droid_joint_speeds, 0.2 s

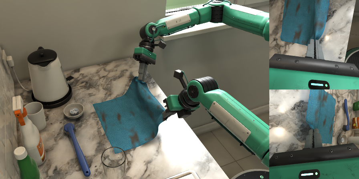R joints 54 81 -58 89 -58 58 -124, 602 -499 1022, 42 57 -71, 72 26 64, 3. L joints 81 -3 -85 78 -112 63 -12, 606 -253 1027, 27 -47 -84, -95 0 -30, 3. Torso joints 681. Camera 964 335 1697, -28 -72 -63, -93 37 0

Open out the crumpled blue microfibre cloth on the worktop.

[-0.14, 0.09, -0.03, 0.08, 0.13, -0.11, -0.18, 1.00, -0.07, -0.01, -0.03, 0.05, 0.01, 0.02, 0.08, 1.00, 0.000]
